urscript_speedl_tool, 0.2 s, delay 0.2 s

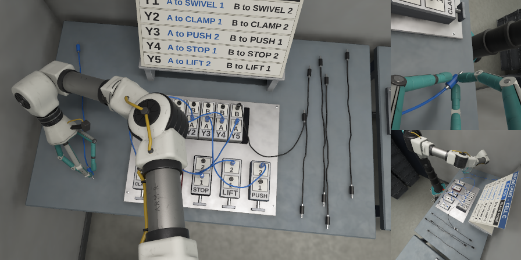R -318 1007 128, 27 78 -56, -61 -32 -73, 11, tips 0 -13 198, 8 5 198, -11 6 199. Base. Camera 1083, -1 97 24, 100 1 0

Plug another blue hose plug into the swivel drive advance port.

speedl(in_tool([0.078, 0.002, 0.029, 0.34, 0.16, -0.46]), a=5)
rq_move(245)
set_thumb([0.000, 0.000, 0.000])
set_index([0.000, 0.000, 0.000])
set_middle([0.000, 0.000, 0.000])
set_base([0.000, 0.000, 0.00])
